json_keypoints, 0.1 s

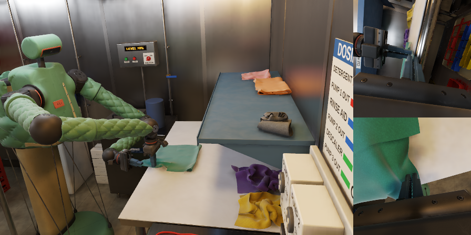R 747 -129 914, 0 0 -100, -2 -100 0, 4. L 672 -131 907, 98 -19 -5, -5 1 -100, 2. Base. Camera 1308 -1341 1646, -30 89 -34, 95 30 -8
{"right": {"points": [747.5, -128.4, 1033.6, 747.7, -116.8, 913.5, 747.2, -141.1, 913.6]}, "left": {"points": [554.4, -108.0, 914.0, 671.4, -131.0, 896.5, 672.6, -131.2, 918.4]}, "base": [0.0, 0.0, 0.000]}

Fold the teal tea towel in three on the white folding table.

{"right": {"points": [751.6, -129.1, 1030.1, 752.2, -116.1, 910.1, 751.6, -143.3, 910.2]}, "left": {"points": [555.9, -107.9, 914.0, 672.8, -131.0, 897.1, 674.0, -131.2, 917.1]}}
